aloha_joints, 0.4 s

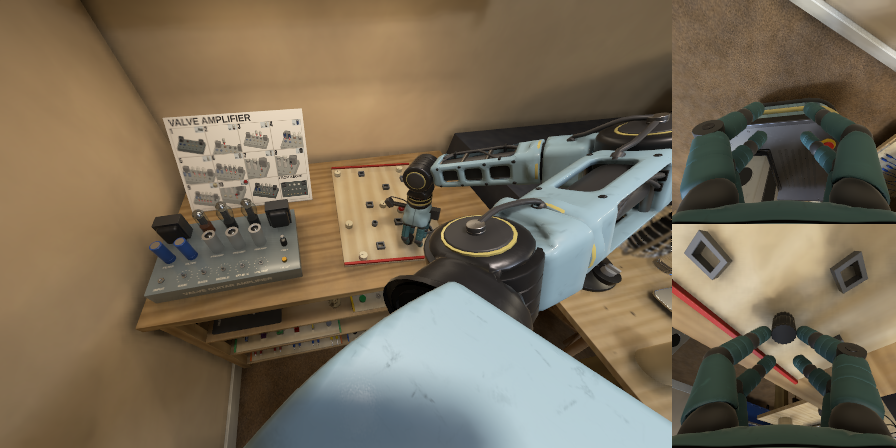R joints 62 117 -93 122 84 -71 84, 200 -508 865, -20 -5 -98, 22 -98 0, 26, tips 19 -21 131, 19 21 132, -19 18 131, -19 -17 131. L joints -1 30 -88 41 -151 13 50, 50 316 418, -10 0 -99, 98 -17 -10, 40, tips 19 28 131, 19 -28 131, -19 -28 131, -19 27 131. Torso joints 704. Base. Head -47 50. Camera 103 -57 1399, 44 -47 -77, -73 -68 0
[-0.012, 0.521, -1.528, 0.719, -2.640, 0.229, 0.869, 0.36, 0.019, 0.028, 0.131, 0.019, -0.028, 0.131, -0.019, -0.028, 0.131, -0.019, 0.027, 0.131, 1.078, 2.043, -1.623, 2.124, 1.466, -1.241, 1.462, 0.23, 0.019, -0.021, 0.131, 0.019, 0.021, 0.132, -0.019, 0.018, 0.131, -0.019, -0.017, 0.131, 0.704, 0.000, 0.000, 0.000, -0.822, 0.874]

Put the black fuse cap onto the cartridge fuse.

[-0.012, 0.521, -1.528, 0.719, -2.640, 0.229, 0.869, 0.36, 0.019, 0.028, 0.131, 0.019, -0.028, 0.132, -0.019, -0.028, 0.132, -0.019, 0.028, 0.132, 1.078, 2.043, -1.623, 2.124, 1.466, -1.241, 1.462, 0.06, 0.019, -0.008, 0.127, 0.019, 0.002, 0.124, -0.019, 0.003, 0.125, -0.019, -0.002, 0.125, 0.704, 0.000, 0.000, 0.000, -0.822, 0.874]
